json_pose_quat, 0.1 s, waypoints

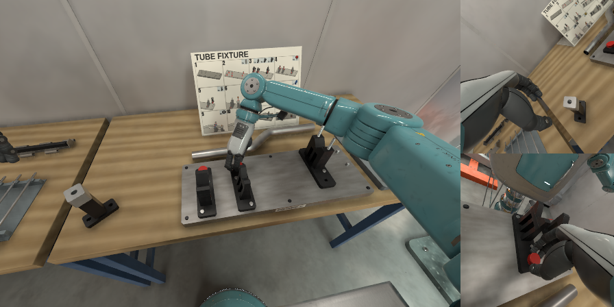R 484 -99 911, 0 -1 -100, -74 67 -1, 18, tips 9 33 123, 24 65 125, 4 67 126. L 396 360 1098, 0 0 -100, -98 17 0, 47, tips 15 -16 125, 24 -77 126, 6 -78 125. Base. Camera 154 -14 1337, 66 -11 -75, -17 -99 0
{"right": {"position": [0.484, -0.099, 0.911], "rotation": [0.003, 0.403, -0.915, 0.007], "gripper": 0.018, "thumb": [0.009, 0.033, 0.123], "index": [0.024, 0.065, 0.125], "middle": [0.004, 0.067, 0.126]}, "left": {"position": [0.396, 0.360, 1.098], "rotation": [0.001, -0.643, 0.766, -0.002], "gripper": 0.047, "thumb": [0.015, -0.016, 0.125], "index": [0.024, -0.077, 0.126], "middle": [0.006, -0.078, 0.125]}, "base": [0.000, 0.000, 0.000]}

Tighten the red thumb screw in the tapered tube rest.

{"right": {"position": [0.486, -0.098, 0.912], "rotation": [0.000, 0.333, -0.943, 0.003], "gripper": 0.003, "thumb": [0.023, 0.060, 0.111], "index": [0.020, 0.048, 0.119], "middle": [0.004, 0.053, 0.120]}, "left": {"position": [0.397, 0.360, 1.098], "rotation": [0.000, -0.644, 0.765, -0.001], "gripper": 0.046, "thumb": [0.015, -0.015, 0.125]}}
